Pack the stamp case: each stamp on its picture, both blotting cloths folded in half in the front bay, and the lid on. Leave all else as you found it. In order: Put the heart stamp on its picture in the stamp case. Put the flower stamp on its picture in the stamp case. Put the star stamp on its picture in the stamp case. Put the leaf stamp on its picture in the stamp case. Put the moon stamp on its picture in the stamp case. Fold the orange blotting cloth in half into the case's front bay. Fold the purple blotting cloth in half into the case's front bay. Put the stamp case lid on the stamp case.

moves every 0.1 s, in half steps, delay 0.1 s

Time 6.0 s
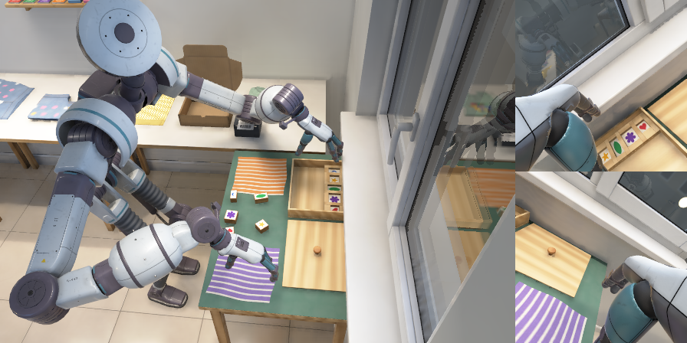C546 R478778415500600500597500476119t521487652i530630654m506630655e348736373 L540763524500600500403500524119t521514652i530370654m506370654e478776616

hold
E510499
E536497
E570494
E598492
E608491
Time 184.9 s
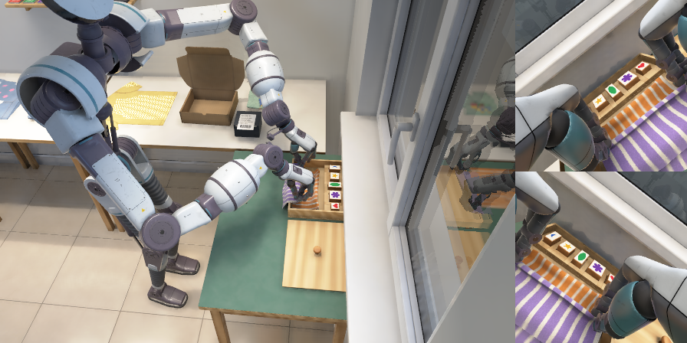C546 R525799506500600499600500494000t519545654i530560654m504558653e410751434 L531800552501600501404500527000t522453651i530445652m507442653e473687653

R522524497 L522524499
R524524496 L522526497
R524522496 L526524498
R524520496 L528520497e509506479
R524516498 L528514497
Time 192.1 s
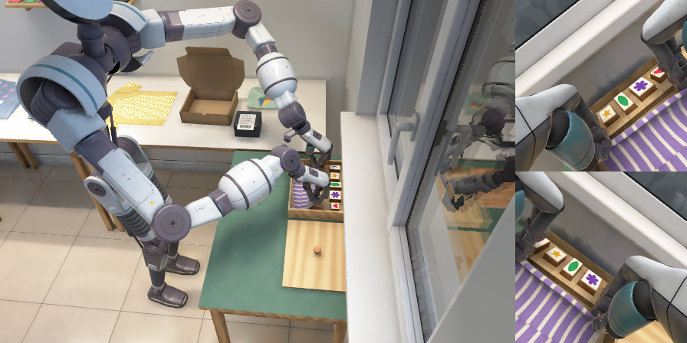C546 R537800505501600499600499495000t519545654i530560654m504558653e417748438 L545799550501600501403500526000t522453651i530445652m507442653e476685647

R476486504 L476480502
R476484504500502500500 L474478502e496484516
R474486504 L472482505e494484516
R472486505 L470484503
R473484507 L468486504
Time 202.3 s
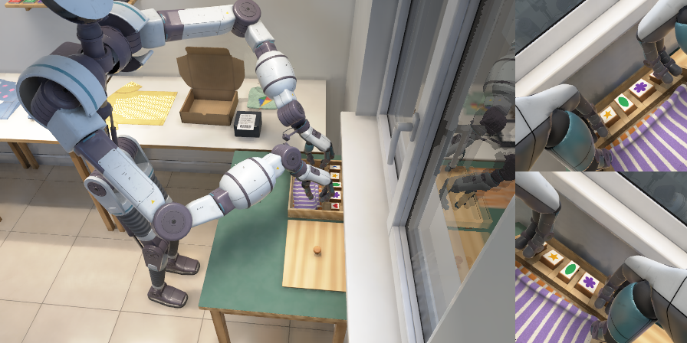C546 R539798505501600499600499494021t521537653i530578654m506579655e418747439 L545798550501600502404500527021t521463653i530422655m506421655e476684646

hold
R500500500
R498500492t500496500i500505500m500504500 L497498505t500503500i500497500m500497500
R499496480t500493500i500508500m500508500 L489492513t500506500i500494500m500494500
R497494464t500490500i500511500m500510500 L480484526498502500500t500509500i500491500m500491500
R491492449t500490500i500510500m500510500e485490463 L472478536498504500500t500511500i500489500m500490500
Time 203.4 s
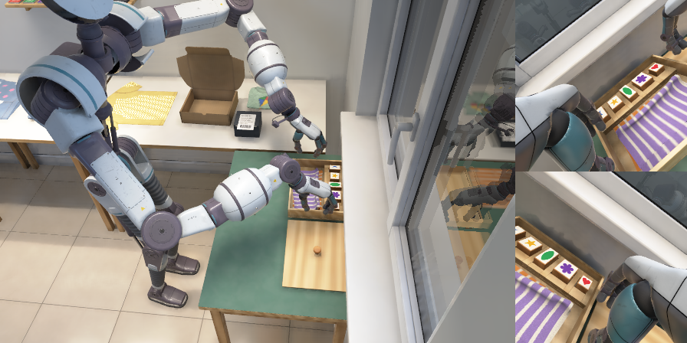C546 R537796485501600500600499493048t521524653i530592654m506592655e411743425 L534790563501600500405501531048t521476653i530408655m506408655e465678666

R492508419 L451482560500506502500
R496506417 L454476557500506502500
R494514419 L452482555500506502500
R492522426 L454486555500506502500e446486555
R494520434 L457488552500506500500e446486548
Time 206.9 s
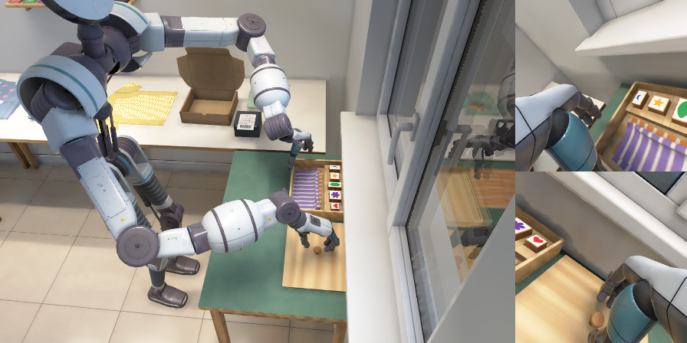C546 R534803453500600500600500493048t521524653i530592654m506592655e400740413 L527790548500600500444500417110t521507653i530376655m506377655e482695628

L510516442500462500500
L509520436502462500500
L509524436502462500500
L508532442500462500500
L509536454500464500500
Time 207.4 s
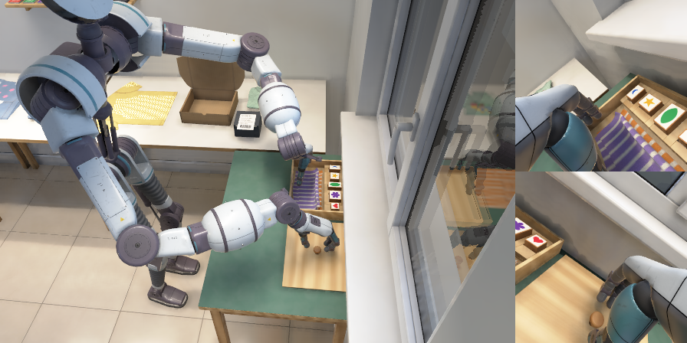C546 R534803453500600500600500493048t521524653i530592654m506592655e400740413 L530796533499600500475500403110t521507653i530376655m506377655e483705606

L505550470500476500500e493534440
L502558483500488500500e494528458
L500552494
L501538498500500498500
L501520498
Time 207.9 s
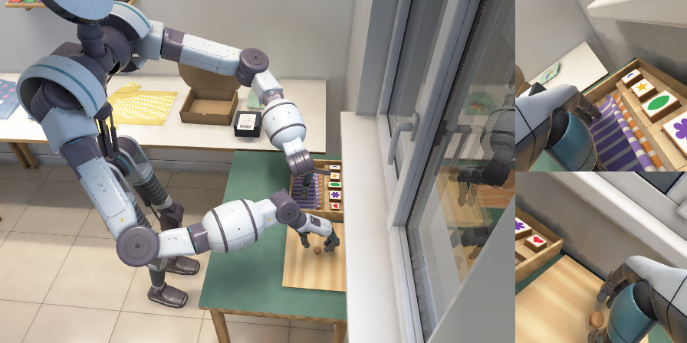C546 R534803453500600500600500493048t521524653i530592654m506592655e400740413 L531808529499600500487500401110t521507653i530376655m506377655e481712596

hold
hold
hold
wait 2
L500502500
hold
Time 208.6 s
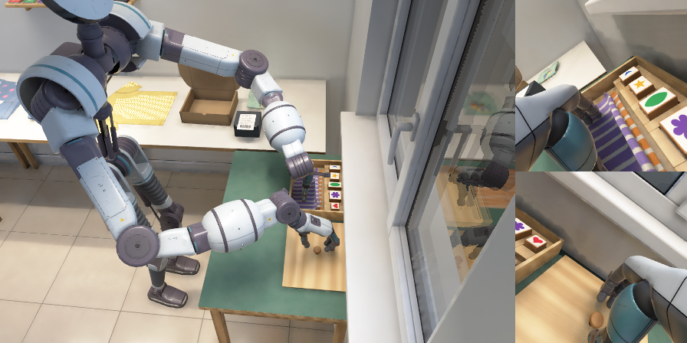C546 R534803453500600500600500493048t521524653i530592654m506592655e400740413 L531809528500600500487500401110t521507653i530376655m506377655e481713595

L498504500
hold
L500504500
hold
L500502500
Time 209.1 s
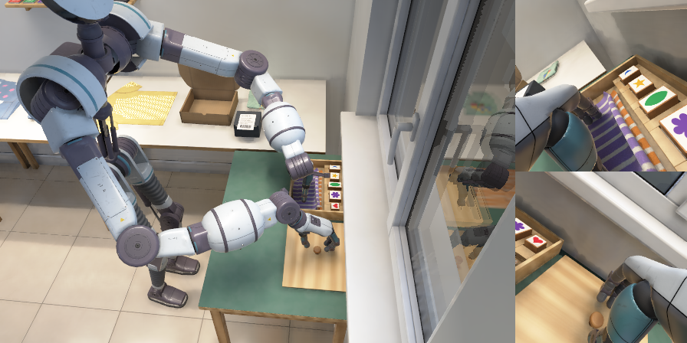C546 R534803453500600500600500493048t521524653i530592654m506592655e400740413 L531810529500600500487500401110t521507653i530376655m506377655e481713595

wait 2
L500502500
L500506500
L500506500
L500504500
L500502500m500499500
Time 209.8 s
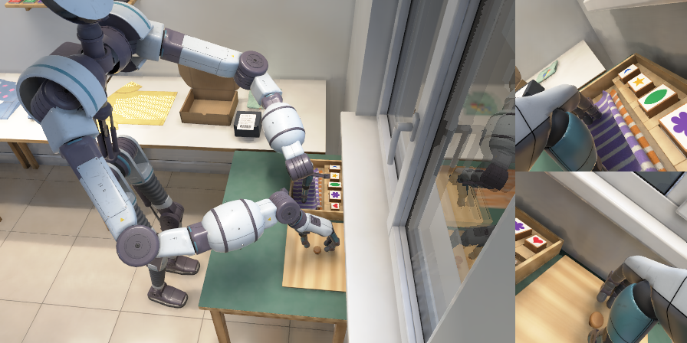C546 R534803453500600500600500493048t521524653i530592654m506592655e400740413 L530811529500600500487500401110t521507653i530376655m506377655e481714595

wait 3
L498502500m500499500
L496502501m500499499
L492502502
L490502502
L492500502
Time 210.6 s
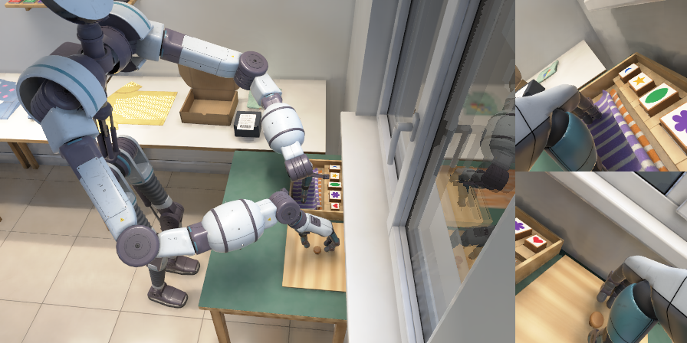C546 R534803453500600500600500493048t521524653i530592654m506592655e400740413 L529811529500600500487500401110t521507653i530376655m506376654e481714596

L496500501
hold
hold
L502502500m500500501
L504502499
L508502498
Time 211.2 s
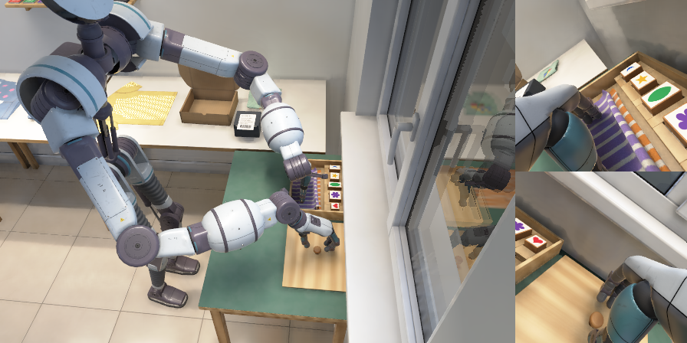C546 R534803453500600500600500493048t521524653i530592654m506592655e400740413 L529811529500600500487500401110t521507653i530376655m506376654e481714596

L510502498
L508502498
Lm500501500
hold
Lt500498500
Lt500494501i499503500m500502500
L500498500t500492502i499504501m500503501
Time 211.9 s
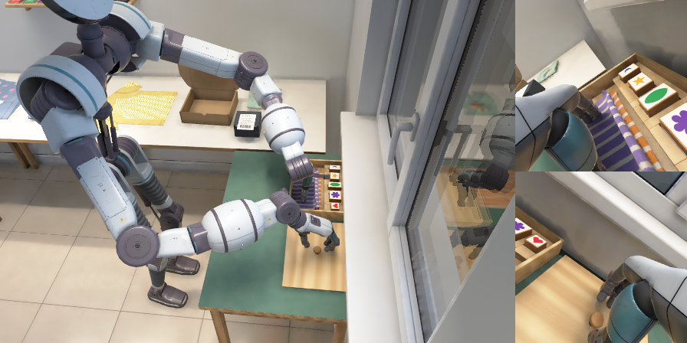C546 R534803453500600500600500493048t521524653i530592654m506592655e400740413 L530811529500600500487500401109t521506654i530376655m505376654e481714595

L502492501500500498500t500495501m500503500
L502486501499500494500t500499500i500501500
L504478501498500490500
L506472500499500488500t500507499i500497499m500498500
L500500500500500500500
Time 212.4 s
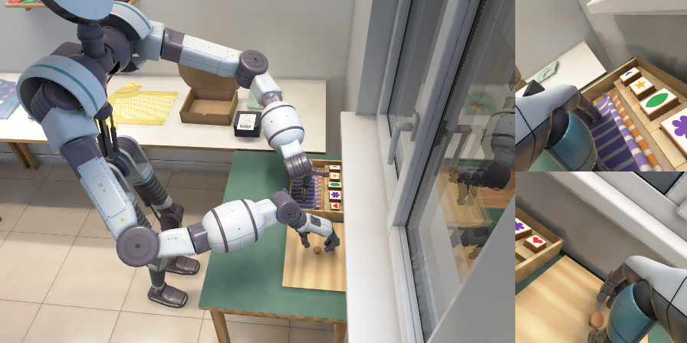C546 R534803453500600500600500493048t521524653i530592654m506592655e400740413 L531808529504600499487500401101t522501654i529380655m505379654e481712597

hold
Lt500501499
L501498498
hold
hold
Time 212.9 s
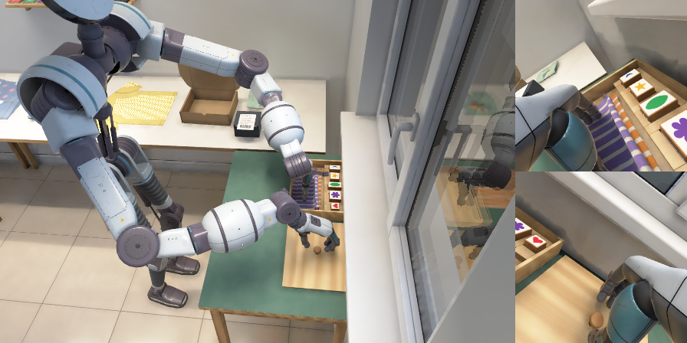C546 R534803453500600500600500493048t521524653i530592654m506592655e401740413 L531809529503600499487500401109t522507653i529377655m505377654e481713597

L500500500
L504498499
L506500500
L508502500500500498500
L510502498
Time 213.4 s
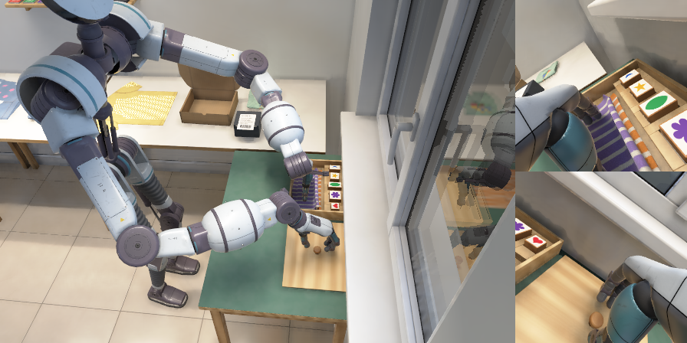C546 R534803453500600500600500493048t521524653i530592654m506592655e400740413 L532809529503600499487500401109t522507653i529377655m505377654e481713596

L510500498500500498500
L510500498499500496500
L510500500
L510500500501500496500
L510498500
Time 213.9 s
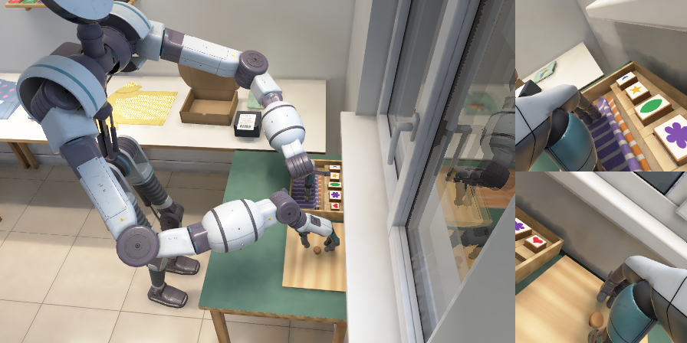C546 R534803453500600500600500493048t521524653i530592654m506592655e400740413 L534809528506600499487500401109t522507653i529377655m505377654e481713595

L510498498
L512500499500500498500
L512502499499500496500
L510502500501500496500
L510500500501500496500
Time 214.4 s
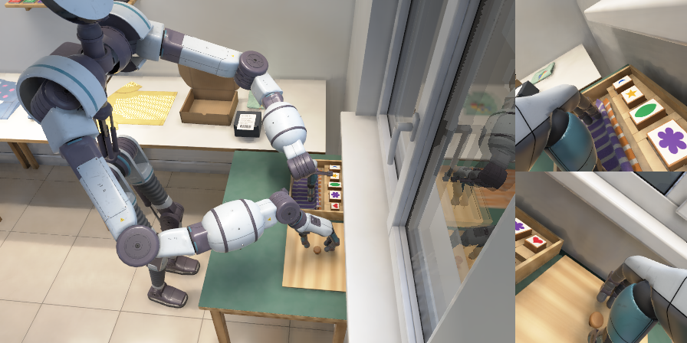C546 R534803453500600500600500493048t521524653i530592654m506592655e400740413 L537809528508600499487500401109t522507653i529377655m505377654e481713594

L512500499499500496500
L512500499499500496500
L510502498499500496500e502494493
L510502498500500494500
L510500498500500494500
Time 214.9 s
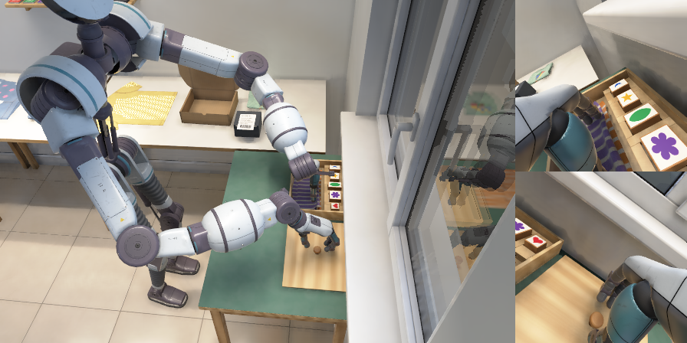C546 R534803453500600500600500493048t521524653i530592654m506592655e400740413 L540809528512599499487501401109t522507653i529377655m505377654e481712593

L508500498499500494500
L510502500499500494500
L510502500500500492500
L508502498500500492500
L506504499500500492500
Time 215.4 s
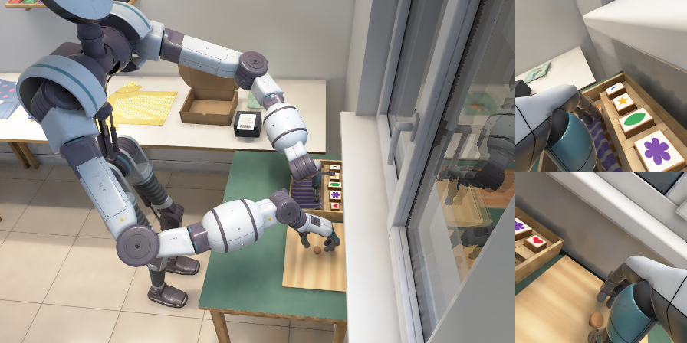C546 R534803453500600500600500493048t521524653i530592654m506592655e400740413 L543809527518598499487501401109t522507653i529377655m505377654e481713592

L504508501
L502510501
L502510500
L502508500
L500508500m501499500
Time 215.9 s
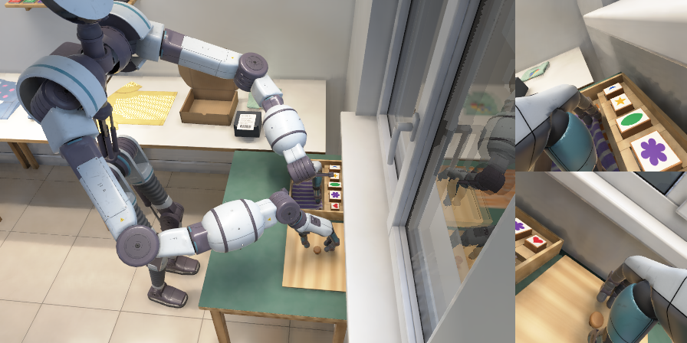C546 R534803453500600500600500493048t521524653i530592654m506592655e400740413 L544811527520598499487502401109t522507653i529377655m505377654e481714591

L500500500
hold
hold
hold
hold
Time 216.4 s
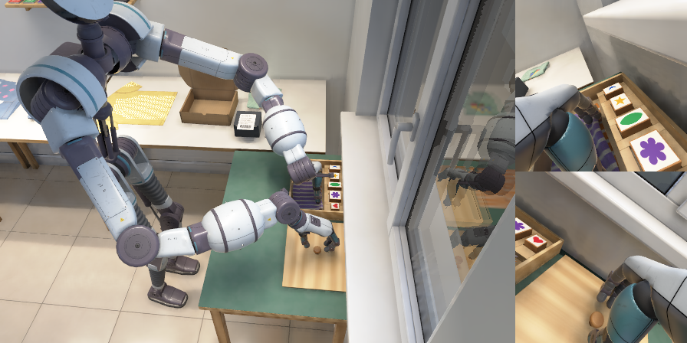C546 R534803453500600500600500493048t521524653i530592654m506592655e400740413 L544811527520598499487502401110t522507653i529377655m506376654e481714592

hold
L500488500t500496500i500501499m500503500
L498472500t500493500i500505499m500507500
R500502500 L496452501t500490500i500508500m500510500
L490442502500502502500t500489500i500509500m500510500
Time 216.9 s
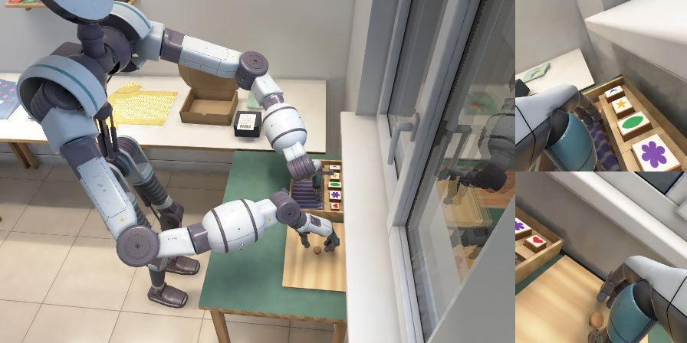C546 R534803453500600500600500493048t521524653i530592654m506592655e400740413 L543805527521598499487502401096t522500653i529383654m506383654e482712594

R498504500 L481442513502512508500t500489500i500510500m500510500e513462542
R500504498 L469450524501524514500t500489500i500511500m500511500e511456561
R500506500 L459458541502532516500t500489500i500511500m500511500
L453466551502532518500t500496500i500506500m499505500
R500504502 L454476555504534516500t500497500i500505500m499505500
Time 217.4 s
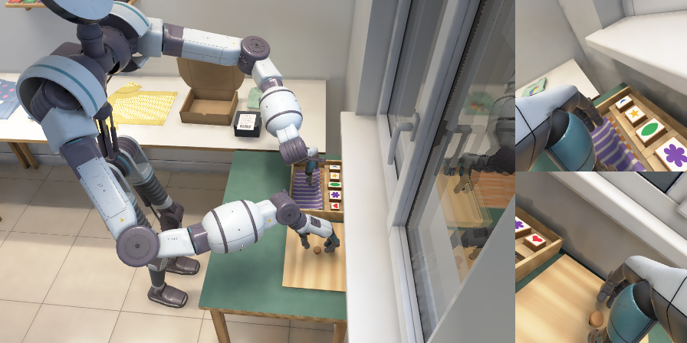C546 R534804453500600500600500493048t521524653i530592654m506592655e400741414 L535793534511599497467501405065t522484653i529399654m506399654e483702610

R502504500 L459482551503534514500t500497500i500503500m500502500
R501504498 L466484547502536508500t500484498i500511499m500506499e493466578
R500506498 L470486547501538504500t500499500i500501500m500501500e490466577
L470488547502538501500e486468576
R500504500 L470486547500538502500e481470575
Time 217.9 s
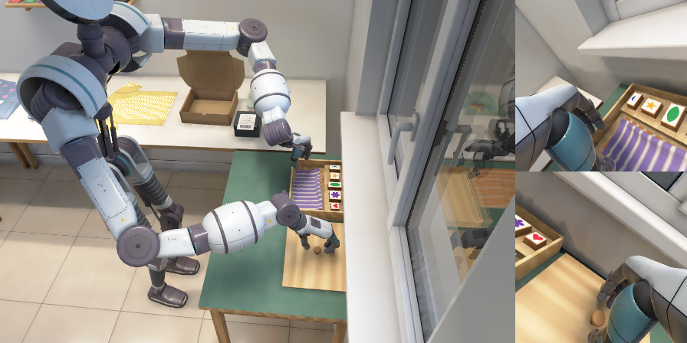C546 R534806453500600500600500493048t521524653i530592654m506592655e400741414 L525789547504600498439501421056t522479653i529403654m506402654e481694630

L470486547500536502500
R500506500 L470488547500536502500
R500508502 L472492546500538502500
R500506500 L477490547500538502500
R500504500 L479490548500538502500e465470575
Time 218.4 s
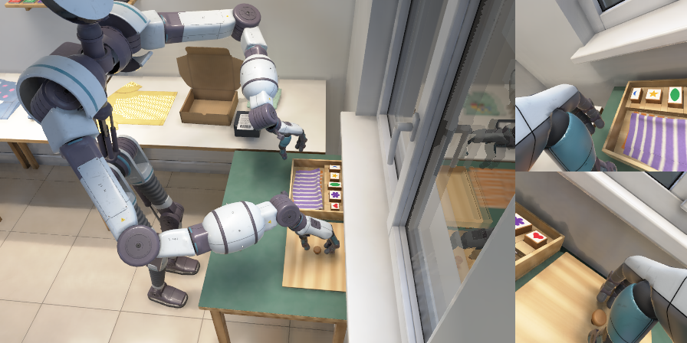C546 R534807453500600500600500493048t521524653i530592654m506592655e400741414 L518786559503600498416501446060t522482653i529402654m506402654e474688650

R500504500 L480490550500538502500e461468574
R500506500 L482492552500536502500e457472575
R500504500 L486494551500536500500e450478574
R498506500 L487496548500538500500e450480572
R500504502 L491494548500538500500e447478569
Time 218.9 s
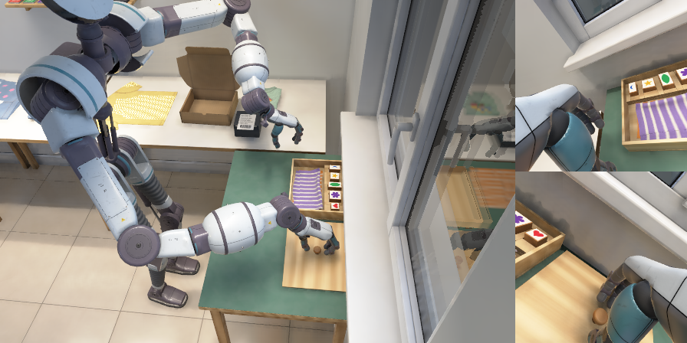C546 R534807453500600500600500493048t521524653i530592654m506592655e400742414 L514784571502600499403501476060t522482653i529402654m506402654e463681668

R500506500 L492496549500538502500
R502502500 L496494548500536502500
R501502498 L497498546500534502500
R498506500 L499502539500530500500
R500504500 L504500532500524500500
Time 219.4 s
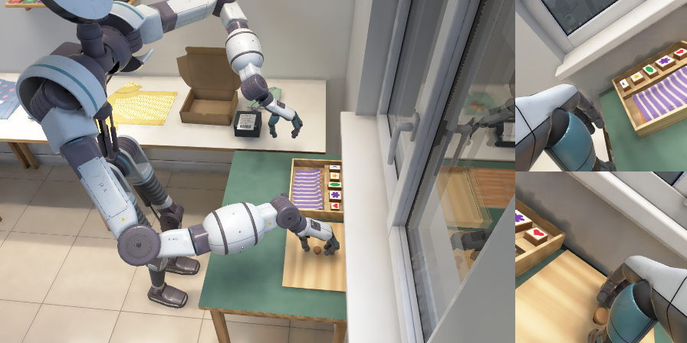C546 R534809453500600500600500493048t521524653i530592654m506592655e400742415 L513783583500600500400500508060t522482653i529402654m506402654e450677683

L506498523500518500500
L503498512
hold
L500500500
hold
Rt500502500i500499500m500498500
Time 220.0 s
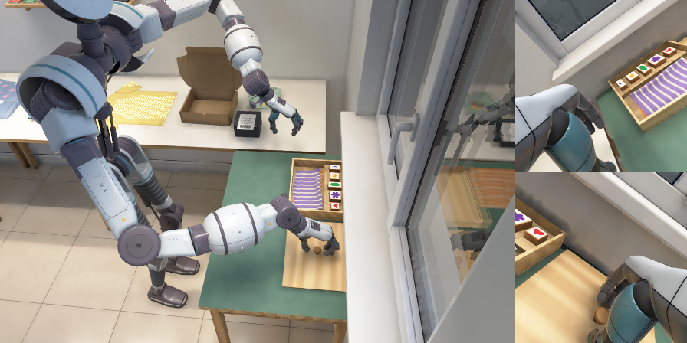C546 R534809453500600500600500493048t521524653i530592654m506592655e400742415 L513783586500600500401500516060t522482653i529402654m506402654e447676686

Rt500506500i500496500m500495500
Rt500509500i500492500m500491500
Rt500511500i500490500m500490500
Rt500510500i500489500m500489500
Rt500509500i500489500
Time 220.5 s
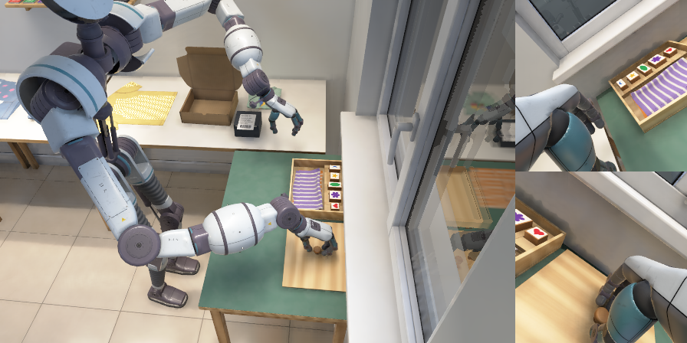C546 R534809453500600500600500493025t521536653i530581654m506580655e400742415 L513783586500600500401500515060t522482653i529402654m506402654e447676686

Rt500504500i500496500m500495500
Rt501503499i500497499m500498499
Rt502516495i499490496m501494497
Rt503528489i499482493m501490495
Rt503531488i499480493m501489496
Rt503531488i499479493m500488496
hold
Rm501488495
Ri500480492m501489495
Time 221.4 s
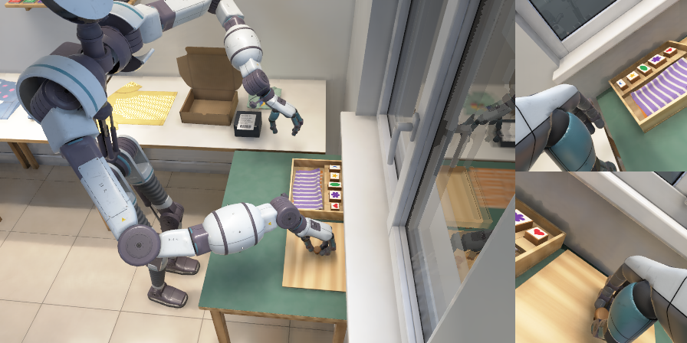C546 R534809453500600500600500493017t521539653i531576654m505576655e400742415 L513783586500600500401500515060t522482653i529402654m506402654e447676686

Rt503529489i500482493m501490495
Rt503528490m501490496
Rt503527490i498484494
R500494498
R500486498
R500476500
R500468502
R500460500
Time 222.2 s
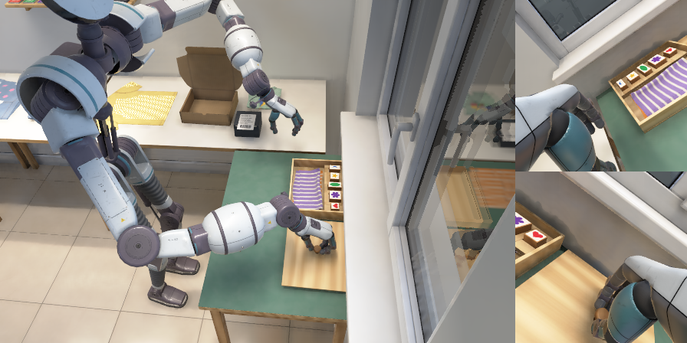C546 R534805453500600500600500493017t521539653i530576654m506577655e400741414 L513783586500600500401500515060t522482653i529402654m506402654e447676686

R500458500
R500456500
R498462499
R498464499
R498468500
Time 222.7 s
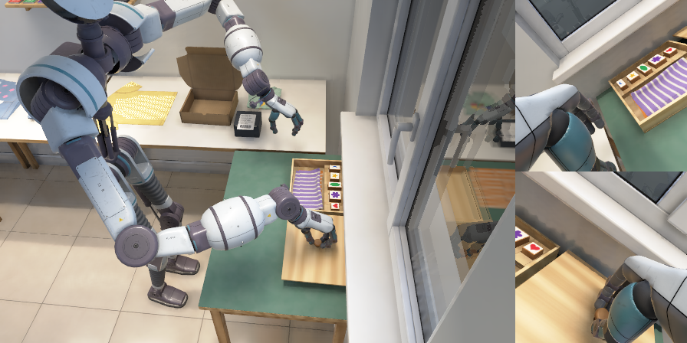C546 R534795452500600500600500493017t521539653i530576654m506577655e400738411 L513783586500600500401500515060t522482653i529402654m506402654e447676686

R500474502
R500480502
hold
hold
hold
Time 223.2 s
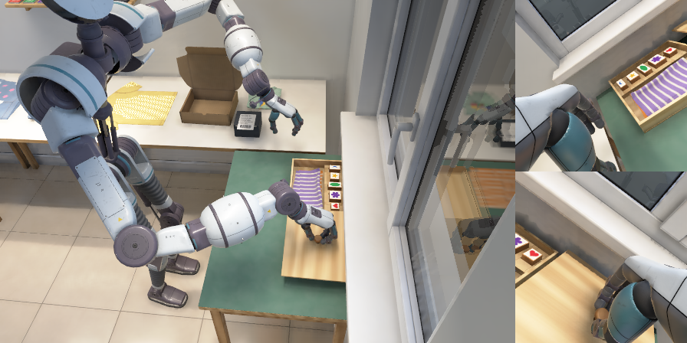C546 R534792452500600500600500493017t521539653i530576654m506577655e401737411 L513783586500600500401500515060t522482653i529402654m506402654e447676686

hold
R501496512
R502496526e510500506
R504496542e516502515
R507496552e519506520
R508496564e523510527
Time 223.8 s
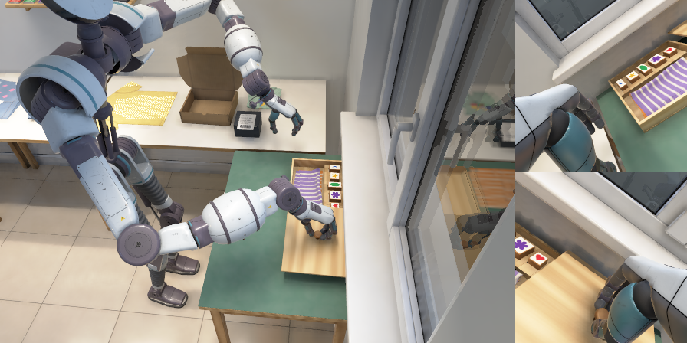C546 R535791460500600500600500493017t521539653i530576654m506577655e404738413 L513783586500600500401500515060t522482653i529402654m506402654e447676686

R505500569
R506498573
R507496570
R508496572t503526491i500485495
R508496572
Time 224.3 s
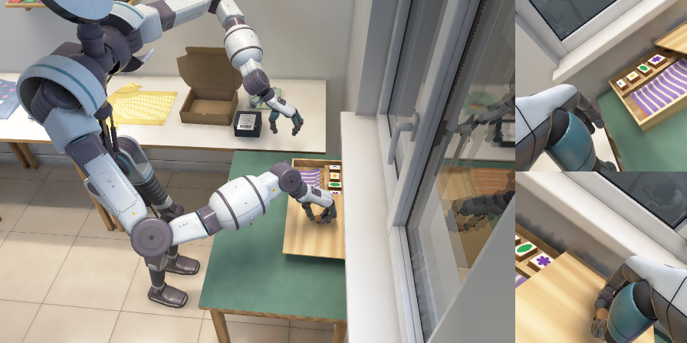C546 R537791478500600500600500493017t521539653i530576654m506577655e410742422 L513783586500600500401500515060t522482653i529402654m506402654e447676686

R508496574e530506538
R510500574e530506538
R510498572e529506540
R507500570e527508543
R512494571
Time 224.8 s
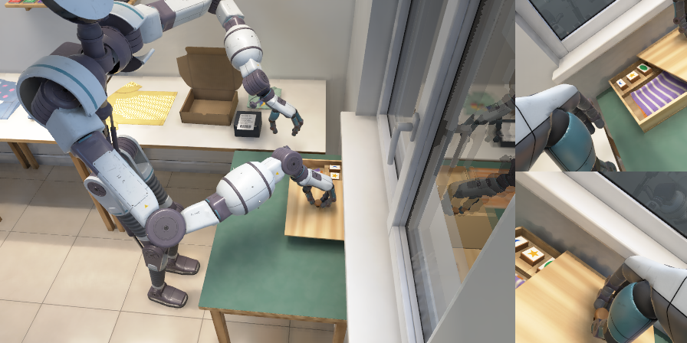C546 R539791496500600500600500493016t521539653i531575654m506577655e417744433 L513783586500600500401500515060t522482653i529402654m506402654e447676686

R512496573t503524491i499486495
R510498572
R510498572500498500500
R510498572
R509498570t503525491i498485495m501489495e528500545
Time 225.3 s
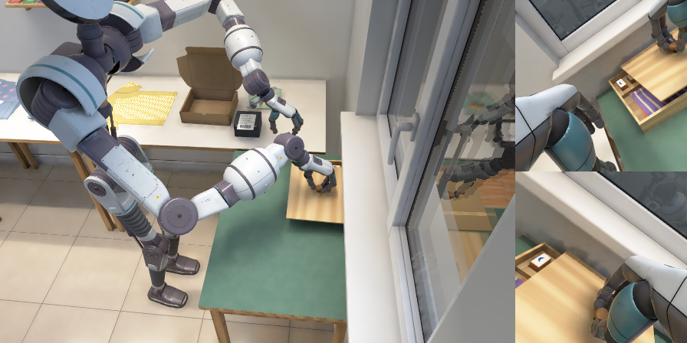C546 R542791515500600500600500494016t521539652i531576654m506577655e424745445 L513783586500600500401500515060t522482653i529402654m506402654e447676686

R507504562e523500542
R507512552e515504537
R506514542e510506533
R503514528e506504523
R502506516e503502512
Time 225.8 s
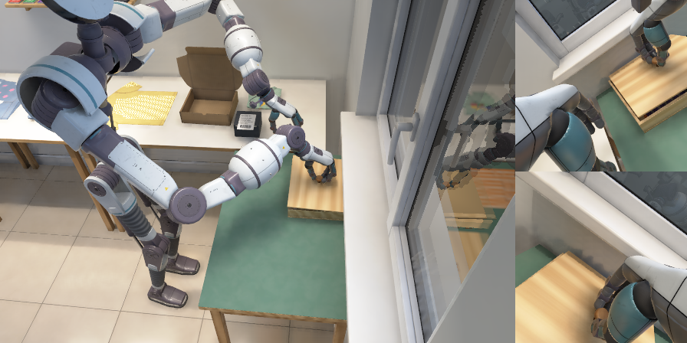C546 R544794527500600500600500494016t522540652i530576654m506577655e428746455 L513783586500600500401500515060t522482653i529402654m506402654e447676686

hold
hold
hold
hold
hold
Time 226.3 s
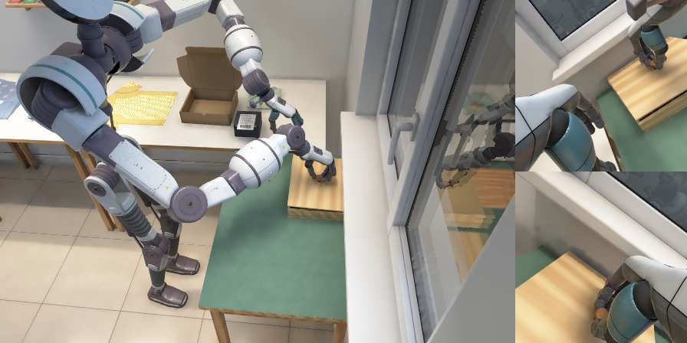C546 R544794528500600500600500494016t522540652i530576654m506577655e428746455 L513783586500600500401500515060t522482653i529402654m506402654e447676686

R498500500500500498500
R496502501499498496500
R494502501499498494500
R496502501500498494500
R499500502501498496500
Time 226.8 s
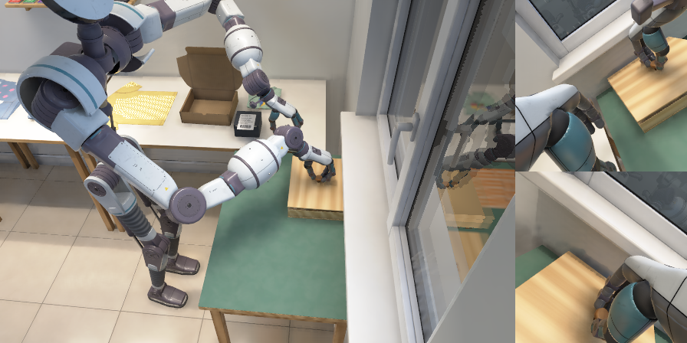C546 R543795528503600499600497495016t522540652i530576654m506577655e427747454 L513783586500600500401500515060t522482653i529402654m506402654e447676686

hold
R500496500
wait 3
R500500500
R502502500
R502506500
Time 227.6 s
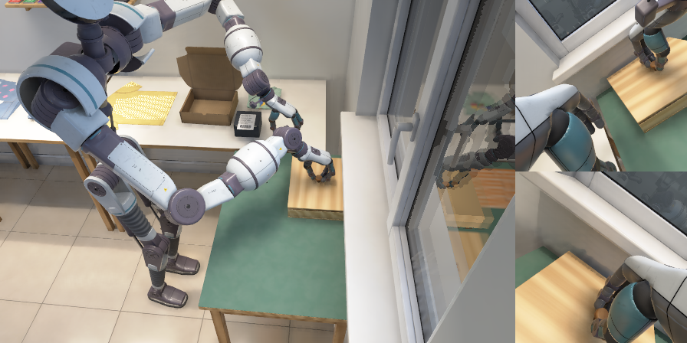C546 R543795528504600500600496496016t522540652i530576654m506577655e427748454 L513783586500600500401500515060t522482653i529402654m506402654e447676686

R500506500
R500506500
R500506500
R500506500
R500508500
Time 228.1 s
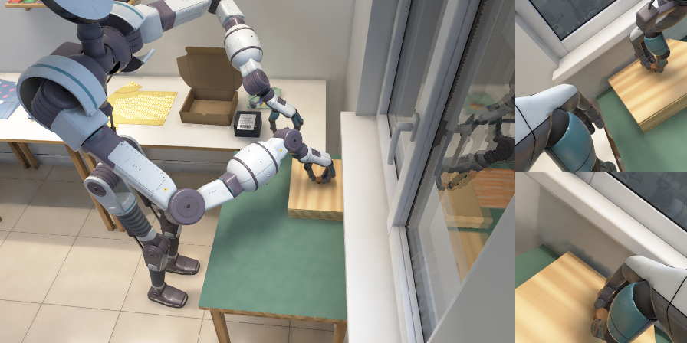C546 R544797528504600500600496496016t522540652i530576654m506577655e426748455 L513783586500600500401500515060t522482653i529402654m506402654e447676686

R500510500
R500500500
hold
Rt502525491i499485494m500488494
hold
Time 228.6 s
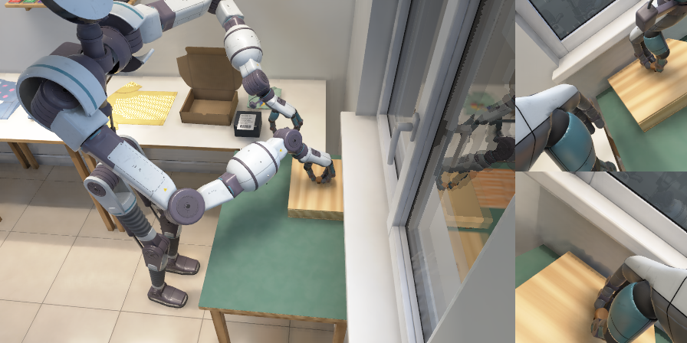C546 R544797528504600500600496496016t522539653i530576654m506577655e426748455 L513783586500600500401500515060t522482653i529402654m506402654e447676686

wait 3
R500502500t502527490i500484494
R500506500
R500508500
hold
R500510500
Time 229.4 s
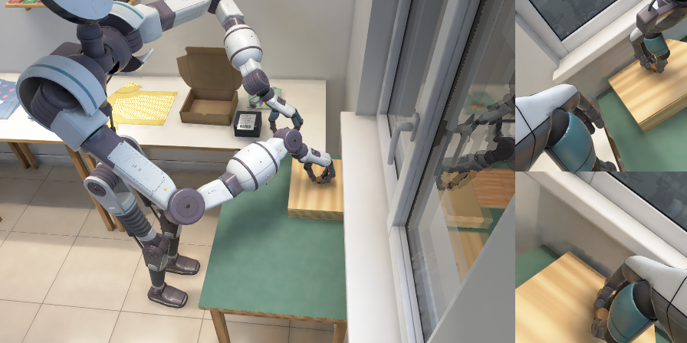C546 R544797528504600500600496496015t521540652i531575654m505577654e426748455 L513783586500600500401500515060t522482653i529402654m506402654e447676686

hold
R500512498t502528490i498484494m502487494
hold
hold
R502500500
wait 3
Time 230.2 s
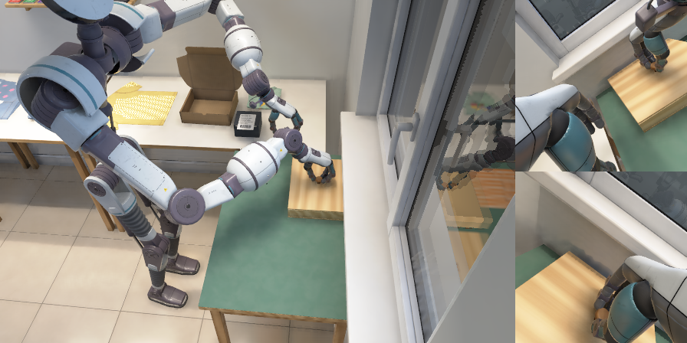C546 R544797528504600500600496496016t521540652i530575654m506577654e426748455 L513783586500600500401500515060t522482653i529402654m506402654e447676686

R500498500
hold
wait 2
R500500500t502526491i499486495m501488495
R500506500t501512497i499493498m500494498
R498512500t500499500i500501500m500501500
